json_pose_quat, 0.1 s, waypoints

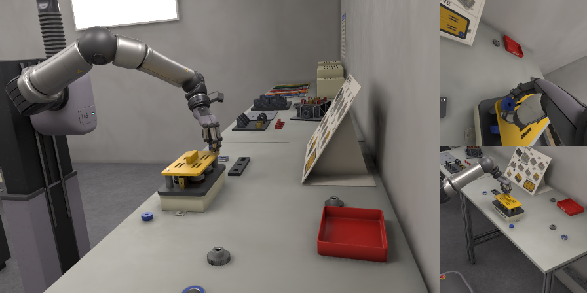R 546 -43 117, 0 0 -100, 59 -80 0, 20, tips 13 22 104, 21 56 105, 5 55 106, -8 34 52. Base. Camera 845 -1004 380, -27 93 -25, 96 26 -8
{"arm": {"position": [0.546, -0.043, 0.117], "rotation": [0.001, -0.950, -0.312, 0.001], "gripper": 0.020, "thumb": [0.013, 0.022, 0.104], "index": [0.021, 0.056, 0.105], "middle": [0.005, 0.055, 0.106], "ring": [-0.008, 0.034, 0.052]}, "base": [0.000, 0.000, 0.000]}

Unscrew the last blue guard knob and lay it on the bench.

{"arm": {"rotation": [0.001, -0.870, -0.494, 0.001], "gripper": 0.005, "thumb": [0.014, 0.038, 0.099], "index": [0.019, 0.047, 0.103], "middle": [0.005, 0.046, 0.102], "ring": [-0.008, 0.034, 0.051]}}
